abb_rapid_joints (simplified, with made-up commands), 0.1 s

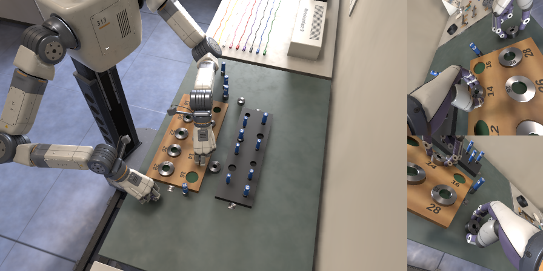R joints 5 52 -17 114 43 -61 14, 488 -301 20, 0 0 -100, 96 30 0, 36, tips 16 21 124, 24 72 125, 6 72 125, -10 40 66, -21 39 60. L joints 47 10 -59 86 39 -69 12, 549 -80 38, -4 2 -100, -67 74 4, 30, tips 16 -23 125, 24 -68 125, 6 -68 125, -10 -42 56, -22 -42 51. Torso joints 779. Camera 921 -540 1009, -35 46 -82, 80 61 0
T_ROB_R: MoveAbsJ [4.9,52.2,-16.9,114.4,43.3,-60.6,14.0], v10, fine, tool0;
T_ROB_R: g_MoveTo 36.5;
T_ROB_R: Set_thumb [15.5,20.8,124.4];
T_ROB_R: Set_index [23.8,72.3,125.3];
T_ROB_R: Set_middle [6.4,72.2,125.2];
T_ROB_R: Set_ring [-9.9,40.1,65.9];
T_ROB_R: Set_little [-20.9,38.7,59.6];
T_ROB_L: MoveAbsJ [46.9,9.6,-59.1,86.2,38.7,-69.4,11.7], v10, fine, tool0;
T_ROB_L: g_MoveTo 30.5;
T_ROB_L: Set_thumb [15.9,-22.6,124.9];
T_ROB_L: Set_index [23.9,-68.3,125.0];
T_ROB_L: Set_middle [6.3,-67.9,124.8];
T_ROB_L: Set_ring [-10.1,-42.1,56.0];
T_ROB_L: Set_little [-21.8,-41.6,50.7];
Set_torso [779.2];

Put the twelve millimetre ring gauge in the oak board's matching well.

T_ROB_R: MoveAbsJ [4.8,52.2,-16.8,114.4,43.3,-60.6,14.0], v10, fine, tool0;
T_ROB_R: g_MoveTo 18.8;
T_ROB_R: Set_thumb [14.5,24.7,124.4];
T_ROB_R: Set_index [23.8,67.4,125.3];
T_ROB_R: Set_middle [5.9,69.8,125.2];
T_ROB_R: Set_ring [-10.0,40.1,65.8];
T_ROB_R: Set_little [-20.6,38.8,59.8];
T_ROB_L: MoveAbsJ [45.1,11.1,-58.9,88.5,37.1,-66.7,12.1], v100, fine, tool0;
T_ROB_L: g_MoveTo 15.8;
T_ROB_L: Set_thumb [18.0,-44.4,119.4];
T_ROB_L: Set_index [22.5,-59.0,122.6];
T_ROB_L: Set_middle [6.3,-59.9,122.8];
T_ROB_L: Set_ring [-10.1,-42.7,55.9];
T_ROB_L: Set_little [-21.1,-40.8,51.3];
